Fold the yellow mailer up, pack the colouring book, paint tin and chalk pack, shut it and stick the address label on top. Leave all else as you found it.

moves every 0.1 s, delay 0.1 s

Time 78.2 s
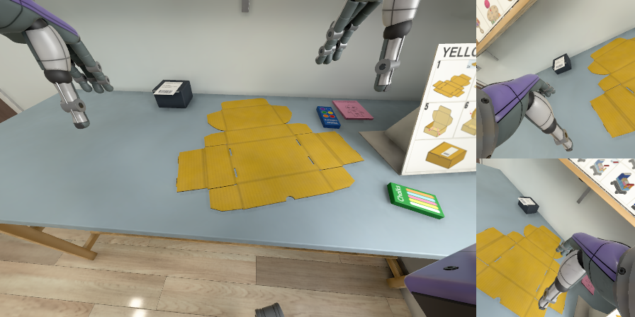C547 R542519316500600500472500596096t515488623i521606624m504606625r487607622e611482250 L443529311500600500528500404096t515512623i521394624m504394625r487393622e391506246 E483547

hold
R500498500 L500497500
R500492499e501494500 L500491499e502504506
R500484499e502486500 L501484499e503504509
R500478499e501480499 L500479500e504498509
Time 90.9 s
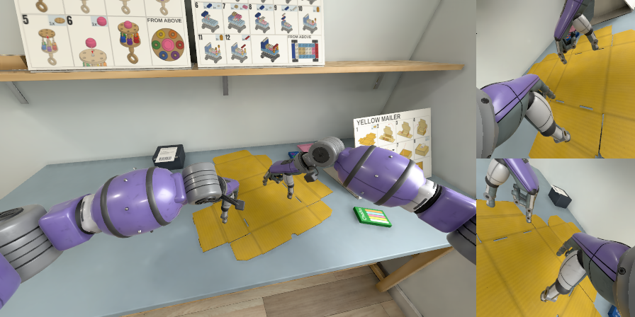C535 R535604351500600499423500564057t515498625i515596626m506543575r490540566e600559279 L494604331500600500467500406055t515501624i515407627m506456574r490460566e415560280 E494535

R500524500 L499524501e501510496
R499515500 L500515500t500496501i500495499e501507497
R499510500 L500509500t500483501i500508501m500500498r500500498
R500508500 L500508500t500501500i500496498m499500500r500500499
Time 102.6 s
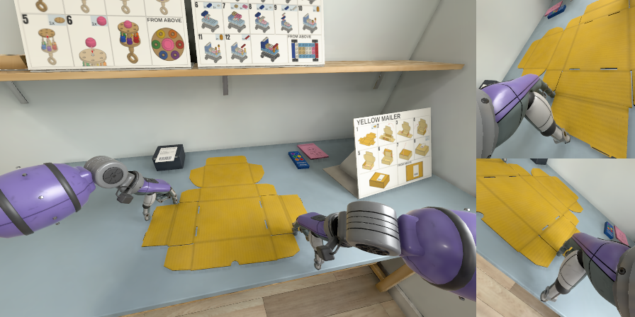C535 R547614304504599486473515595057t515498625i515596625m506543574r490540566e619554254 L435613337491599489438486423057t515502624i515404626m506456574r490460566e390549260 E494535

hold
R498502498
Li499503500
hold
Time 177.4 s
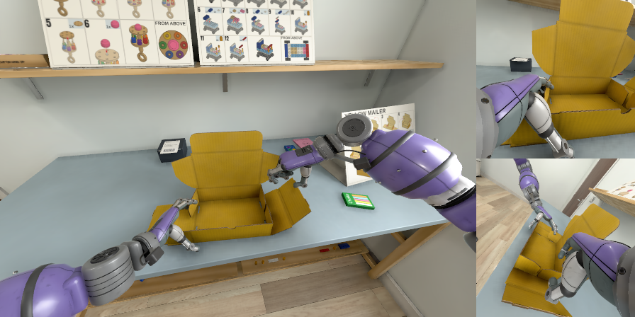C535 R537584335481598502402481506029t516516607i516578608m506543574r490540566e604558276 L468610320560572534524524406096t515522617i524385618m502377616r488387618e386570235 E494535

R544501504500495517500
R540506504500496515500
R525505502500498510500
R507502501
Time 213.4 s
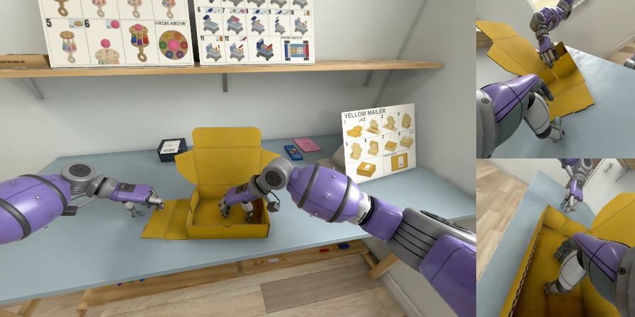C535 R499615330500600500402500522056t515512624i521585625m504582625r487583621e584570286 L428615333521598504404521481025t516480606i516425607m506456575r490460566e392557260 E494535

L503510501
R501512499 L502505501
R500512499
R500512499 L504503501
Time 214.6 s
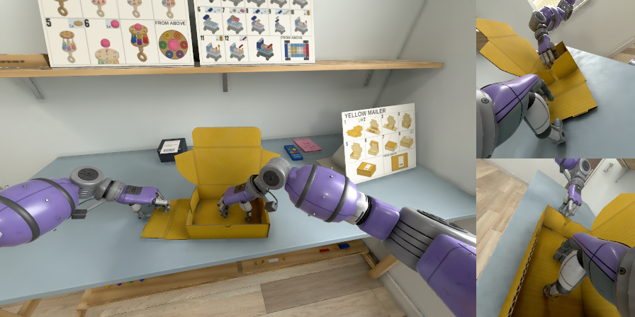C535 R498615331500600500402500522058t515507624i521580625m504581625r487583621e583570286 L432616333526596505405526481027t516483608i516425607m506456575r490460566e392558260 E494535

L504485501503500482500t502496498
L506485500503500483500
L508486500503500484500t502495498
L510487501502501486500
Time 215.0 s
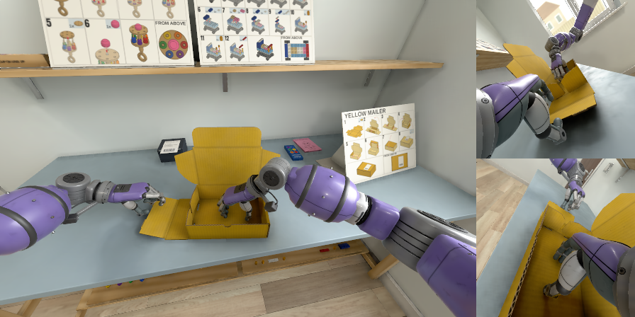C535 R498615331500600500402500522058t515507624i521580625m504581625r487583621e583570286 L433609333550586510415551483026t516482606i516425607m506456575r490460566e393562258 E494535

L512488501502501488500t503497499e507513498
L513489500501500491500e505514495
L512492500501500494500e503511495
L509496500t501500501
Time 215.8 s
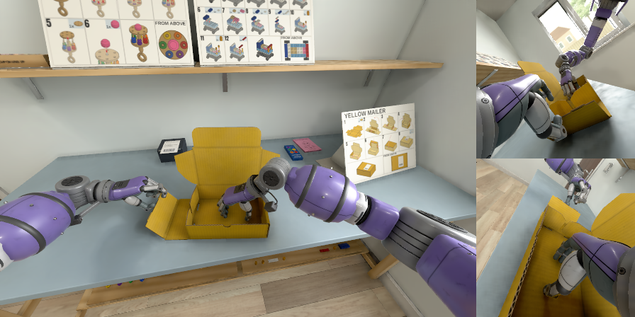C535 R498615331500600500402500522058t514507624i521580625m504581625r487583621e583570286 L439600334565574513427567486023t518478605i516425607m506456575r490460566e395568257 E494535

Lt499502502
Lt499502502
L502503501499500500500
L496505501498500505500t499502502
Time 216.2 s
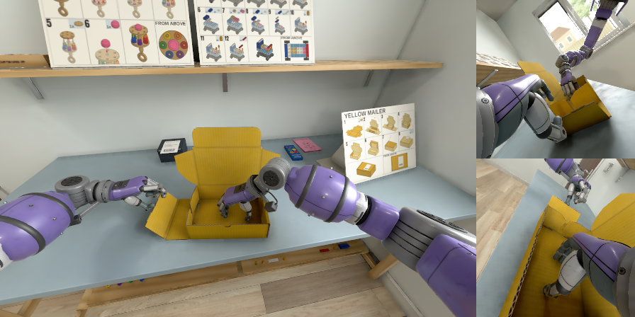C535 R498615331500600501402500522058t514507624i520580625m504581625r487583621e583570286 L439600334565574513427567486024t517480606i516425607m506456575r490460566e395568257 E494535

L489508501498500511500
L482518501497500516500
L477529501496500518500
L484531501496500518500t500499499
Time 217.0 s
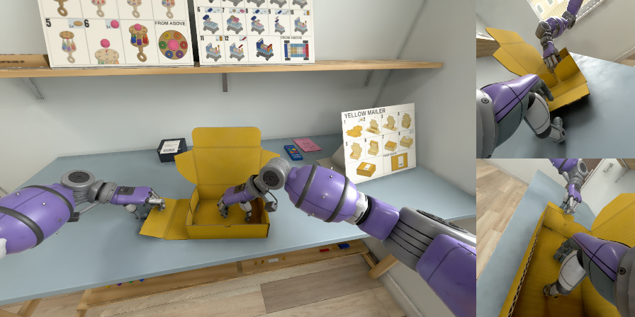C535 R498615331500600500402500522058t514508624i520580625m504581625r487583621e583570286 L430616333530595506407530482025t516481607i516425607m506456575r490460566e394564259 E494535

L510504501
L509500501500500498500e500498501
L506496501501500494500
L504491501502500491500t501500500
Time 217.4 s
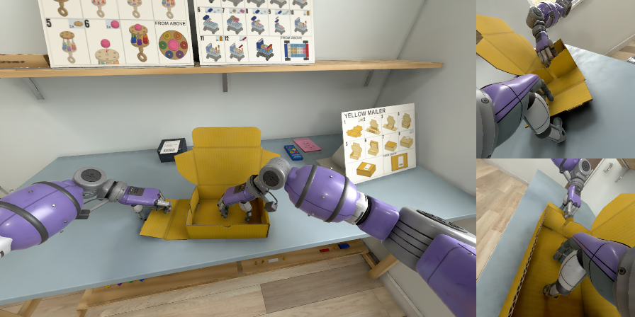C535 R498615331500600500402500522058t514508624i521580625m504581625r487583621e583570286 L433618333521598504404522481025t516481606i516425607m506456575r490460566e394562260 E494535

L506487501502500488500
L508484501502500486500t500499500
L510482501503500486500t500499500
L512480501503500487500
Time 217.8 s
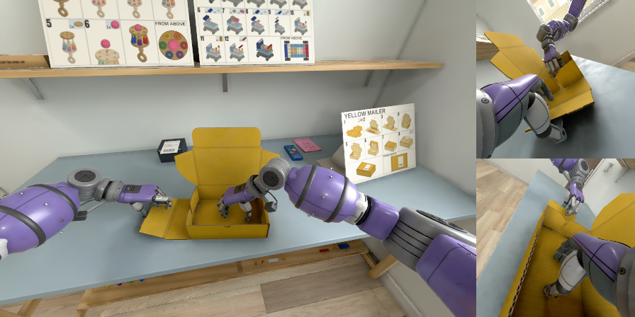C535 R498615331500600500402500522058t515508624i521580625m504581625r487583621e583570286 L436612333537592507409538482025t517481606i516425607m506456575r490460566e394564258 E494535

L513479501502500487500
L515477501502500487500
L517477501502500488500
L521479501501500492500
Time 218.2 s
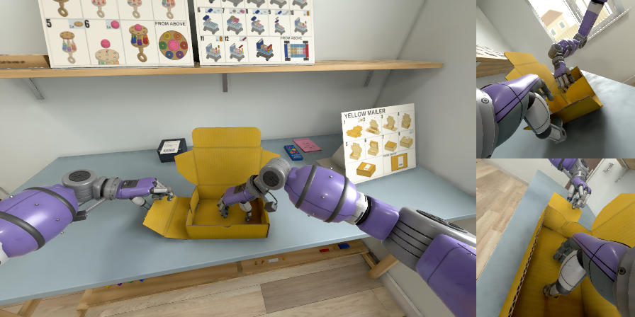C535 R498615331500600500402500522058t515508624i521580625m504581625r487583621e583570286 L443602334555583511418556484025t517481607i516425607m506456575r490460566e394566256 E494535

L525482502e498496501
L529484502499500503500
L530489502498500508500
L532494502498500511500m500501499
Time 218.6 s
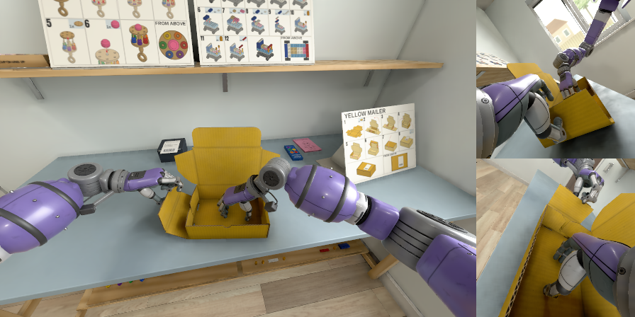C535 R498615331500600500402500522058t514508624i520580625m504581625r487583621e583570286 L453593334558581511421559484026t517481606i516425607m506456575r490460566e393564257 E494535

L532497502498500512500
L530500502498500512500
L526502502498500511500
L502502501e500490506
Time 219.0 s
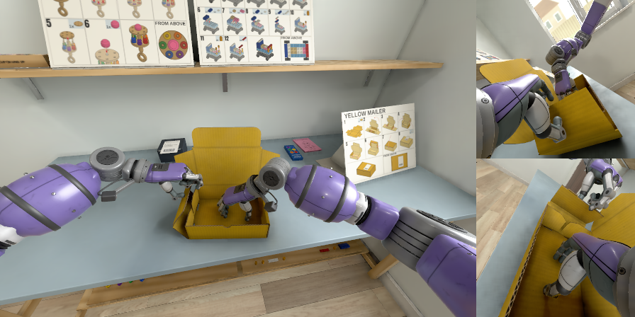C535 R498615331500600500402500522058t514508624i521580625m504581625r487583621e583570286 L467591334543590508412544483024t517480606i516425607m506457574r490460566e395560262 E494535

L474501501
L461502501500499498500t500501500
L467505500500500497500m500500501
L470507500
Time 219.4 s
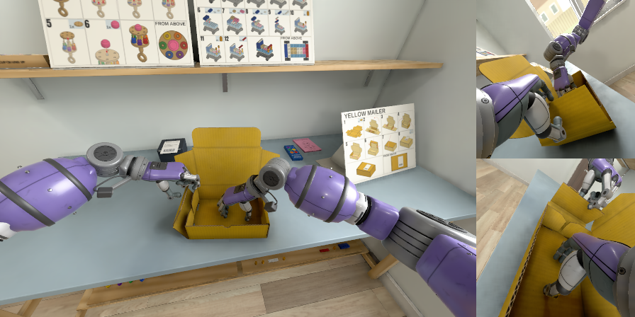C535 R498615331500600501402500522058t514508624i520580625m504581625r487583621e583570286 L460591334539592508410539482024t517480606i516425608m506457574r490460566e393558262 E494535

L471507500500500498500
L469506500
L467505500
L466504501e496496497
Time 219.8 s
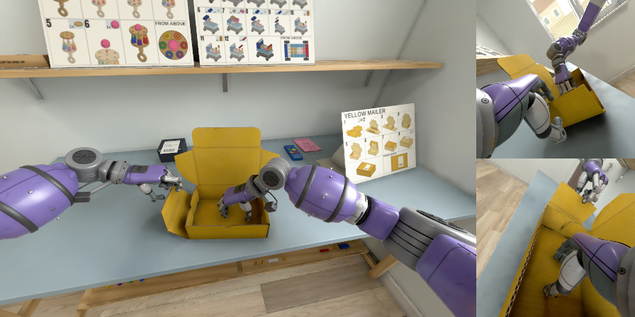C535 R498615331500600500402500522058t515508624i521580625m504581625r487583621e583570286 L448593334541591508411542482025t517480606i516425608m506457574r490460566e391559258 E494535

L468504501e497495499
L479502501
L491501501
hold
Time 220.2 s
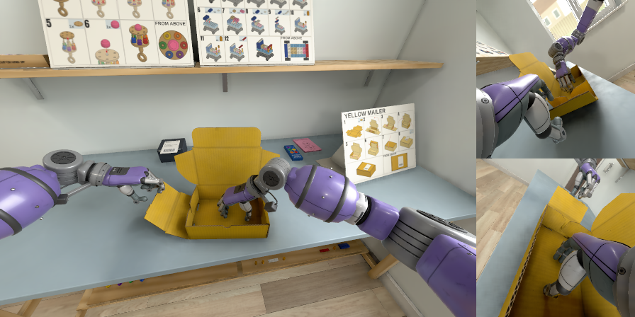C535 R498615331500600500402500522058t515508624i521580625m504581625r487583621e583570286 L435594333541591508411542483025t517481606i516425608m506457575r490460566e390557257 E494535

hold
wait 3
L499502502
hold
hold
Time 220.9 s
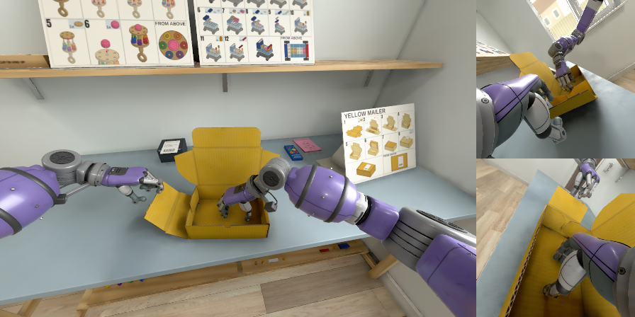C535 R498615331500600500402500522058t515508624i521580625m504581625r487583621e583570286 L435595334541591508411542483025t517481606i516425608m506457575r490460566e390557257 E494535

hold
Lt500501503i500498504m500500502r500500501
Lt502507511i500490513m499499516r500501510
Lt500518516i502478516m498481538r499496532
Lt498527513i503477511m498448545r497464552
Lt499523505i505483503m499446531r496438542
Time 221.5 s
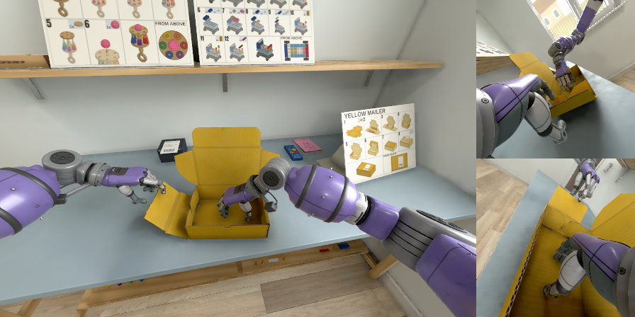C535 R498615331500600500402500522058t515508624i521580625m504581625r487583621e583570286 L435595334541591508411542483041t518489618i516412621m505454595r490462580e390557257 E494535

Lt499513500m500459510r498441519
Lt499505499i502497499m500482500r501474502
Lm500492499r501488498
Lt499498501i500501501m500499500r501497499
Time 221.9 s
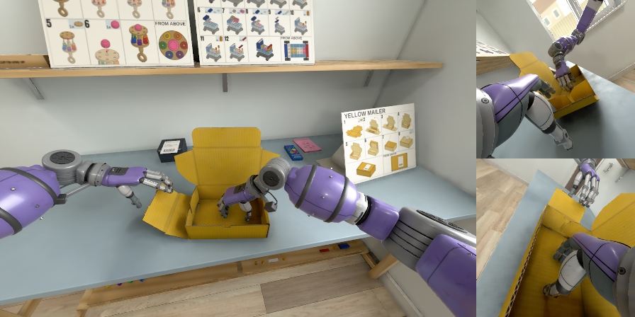C535 R498615331500600500402500522058t515508624i521580625m504581625r487583621e583570286 L435595334541591508411542482096t516512623i521395624m504397626r487398623e390557257 E494535

L498499499500501499500m500502500r500498499
L495496498500502499500t500499500i500504501m500502500
L492495497500502499500t500498501m500501500r500503500
L492495497500502499500t500492502i500506501m500502500r500505500
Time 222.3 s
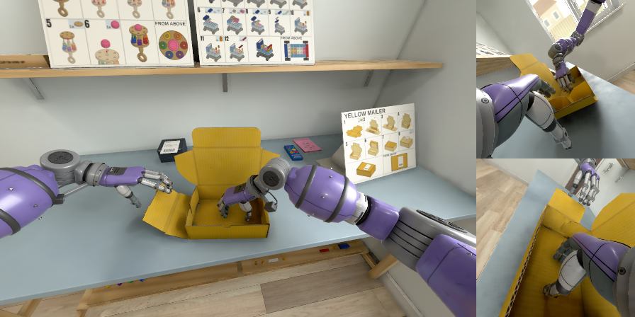C535 R498615331500600500402500522058t515508624i521580625m504581625r487583621e583570286 L434594333542590508411543484096t515511623i521397625m504396625r488396622e390557257 E494535

L493496497500503499500t500494501i500503500m500504500r500503500
L493495498500503499500t500497501i500501500m500501500r500504500
L493495498500502499500t500489502i500506501m500503500r500504500
L493495497500502498500t500500499i500504500m500504500
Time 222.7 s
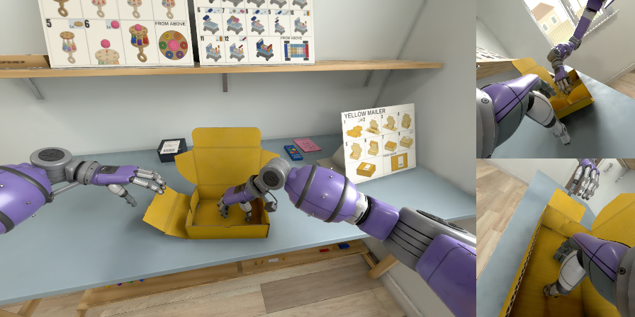C535 R498615331500600500402500522058t515508624i521580625m504581625r487583621e583570286 L431591331544590506411544487090t515505625i521402625m504399625r488400622e389556257 E494535

L493496497500503498500t500502499i500504500m500505500r500504500
L493496497t500502498i500502499m500505500r500505500
L492496498500502499500t500498499i500503499m500505500r500505500
L491498498500502499500t500496500i500504500m500505500r500505500
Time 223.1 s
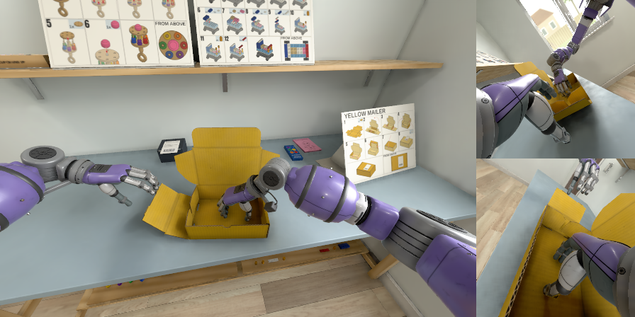C535 R498615331500600500402500522058t515508624i521580625m504581625r487583621e583570286 L428589329546589505412546490082t515502625i521407626m504404625r488406621e389556256 E494535

L491501499500501499500t500495500i500504500m500505500r500504500
L490503500500501498500t500495500i500504500m500505500r500504500
L489505501t500496500i500504500m500505500r500504500
L488506501499500499500t500496500i500504500m500505500r500504500
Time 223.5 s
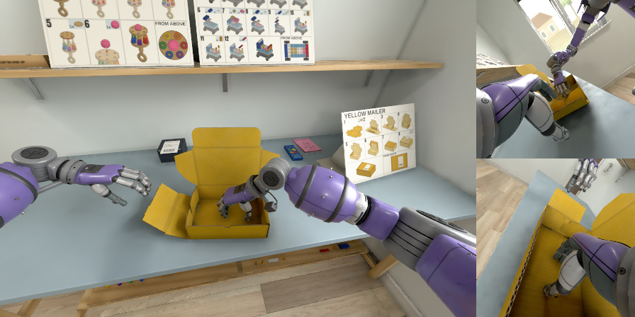C535 R498615331500600500402500522058t515508624i521580625m504581625r487583621e583570286 L424589328548588505413548492070t515496625i521413625m504411625r488412621e389556257 E494535

L490507501500500499500t500496500i500504500m500505500r500504500
L493508501500500498500t500496500i500505500m500505500r500504500
L497509501t500496500i500504500m500505500r500504500
L500510501500500499500t500496500i500504500m500505500r500505500
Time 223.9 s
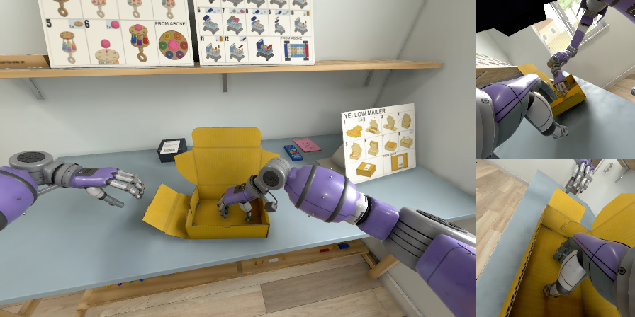C535 R498615331500600500402500522058t515508624i521580625m504581625r487583621e583570286 L420591328550586505414550492060t515492624i521418625m504417625r488417621e390556258 E494535

L502511502500500499500t500496500i500504500m500505500r500504500
L503512502500500498500t500496500i500505500m500505500r500504500
L504512501t500496500i500504500m500504500r500504500
L504512501500500499500t500496500i500504500m500504500r500505500
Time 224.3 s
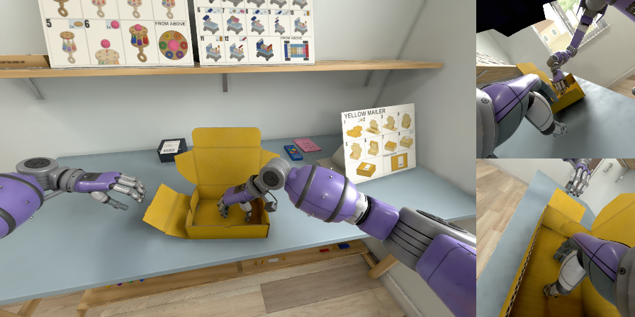C535 R498615331500600500402500522058t515508624i521580625m504581625r487583621e583570286 L420595328552585505415552493049t515487624i521423625m504423625r488422622e392559259 E494535

L504511501500500498500t500495500i500504500m500504500r500504500
L504512501t500495500
L503508501500500499500t500495500e501500501
Li500502500m500501500
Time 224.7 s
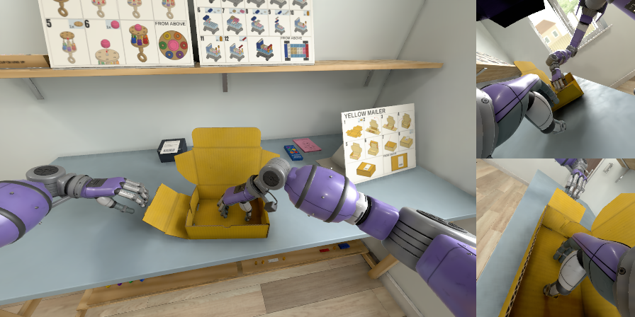C535 R498615331500600500402500522058t515508624i521580625m504581625r487583621e583570286 L422600328554584505416554493038t515481624i521428625m504428625r488427622e393561260 E494535

Lt500499500i500500501m499500500
Lt500499500i500499500
L501502501i500499500m500499500
L515504502500500499500
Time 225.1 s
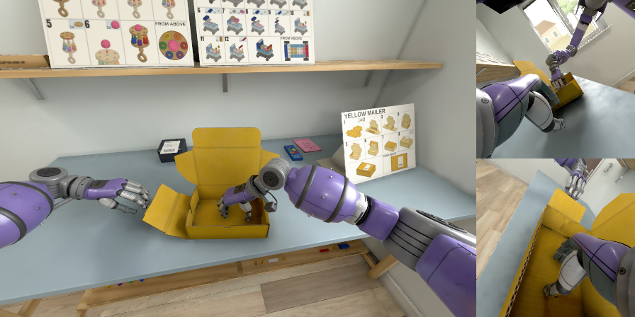C535 R498615331500600500402500522058t515508624i521580625m504581625r487583621e583570286 L423601328554584505416554493035t515479625i521429626m503429625r488428622e393561260 E494535

L532505503t500501500i500499500m500498500r500499500
L540499502500500500500t500502500i500498500m500498500r500498500
L539492501500500502500t500501500i500499500r500499500
L536489501499500505500t500503500i500496500m500496500r500497500e495495497
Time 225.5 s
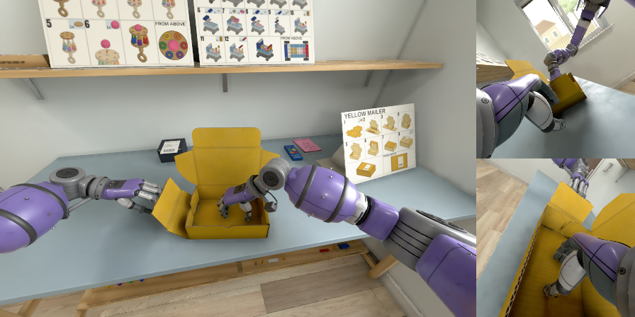C535 R498615331500600500402500522058t515508624i521580625m504581625r487583621e583570286 L437601329554584505416554493038t515479625i521427626m504427625r488426622e393563258 E494535

L535488502499500506500t500501500i500499500m500498500r500499500e497493501
L532488502499500507500t500505500i500495500m500493500r500495500e499492504
L530489502500500508500t500501500i500499500m500496500r500499500e500491506
L528491501500500508500t500506500i500494500m501491500r500494500
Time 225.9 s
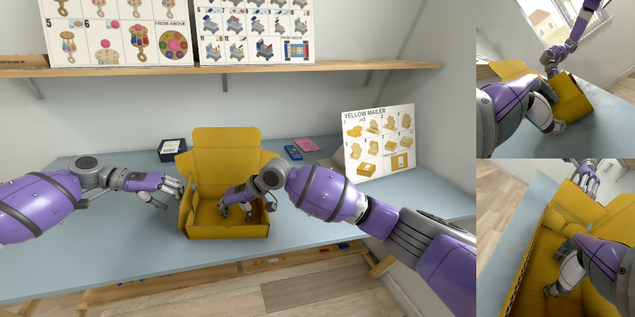C535 R498615331500600500402500522058t515508624i521580625m504581625r487583621e583570286 L451596329545589504411545492045t515483625i521423626m504423625r488423622e392561258 E494535

L526494501499500509500t500501500i500499500m501496500r500499500
L524498502499500509500t500506500i500493500m500493500r500494500
L521502502499500508500t500505500i500492500m500497500
L514503501500500506500i500490500
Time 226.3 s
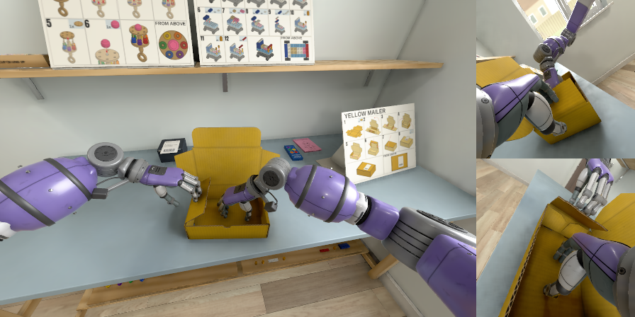C535 R498615331500600500402500522058t514508624i520580625m504581625r487583621e583570286 L462593329533595503406533492053t515487625i521422625m504416625r488418622e394557262 E494535

Li500492500
L500502501i500494500m500501501
hold
L500502501t500502500i500495500m500499500r500498500
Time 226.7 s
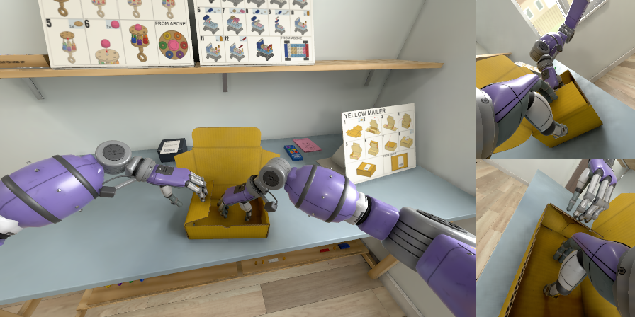C535 R498615331500600500402500522058t515508624i521580625m504581625r487583621e583570286 L464594329529596503405529492060t515490625i521415625m504415626r488416622e395557264 E494535

L505507501499500504500
L510514501499500508500t500499500i500499500m499501500r500501500
L510515501499500508500t500497500i500501500m500501500r500501500
L505512501499500505500t501491499i500506500m500501500r500503500
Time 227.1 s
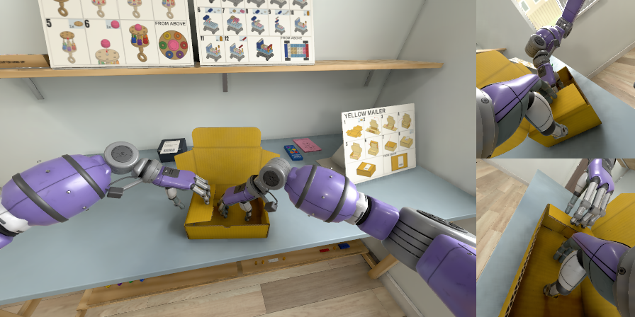C535 R498615331500600500402500522058t514508624i521580625m504581625r487583621e583570286 L467597329522597502403522492061t515490625i521411625m504417625r488415622e396557266 E494535

L501510501500500503500t501482498i500512500m500504500
L500510501500500503500t501476496i500515499m500507499r500504500
L500510501i500513499m500509499r500507500
L501510501499500501500t500494500i500503500m500505500
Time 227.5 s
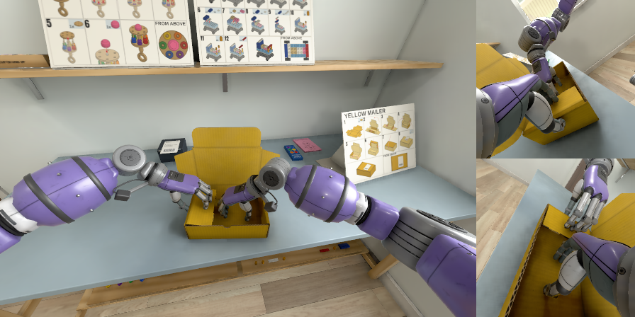C535 R498615331500600501402500522058t514508624i520580625m504581625r487583621e583570286 L467601329517598502402517491040t515477623i521424625m504421624r488419622e397557267 E494535

L502512501499500501500t500500501i500498500m500500501e502500502
L502512501t501501500i500495500
L500510501500500501500t501495499i500501500m500501500r500501500
L498509501t501491499i500505500m500505500r500506500
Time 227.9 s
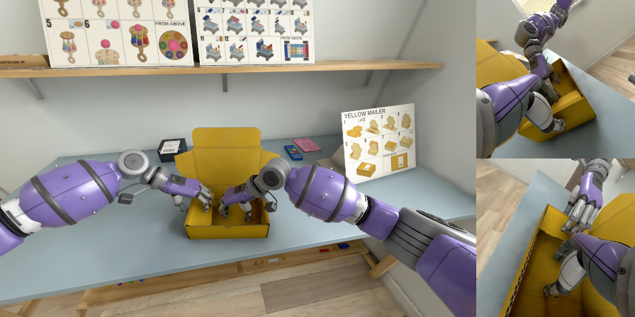C535 R498615331500600500402500522058t514508624i520580625m504581625r487583621e583570286 L467605329516599501402516491041t515479624i521423625m504423625r488424622e398557267 E494535

L498508502500500501500t502482496i500510499m500508499
L498508502t503474492i500514497m500510498
L498510504499503501500t503472491i500514497m500509498r500505499
L499513506499507500500t502475491r500506499
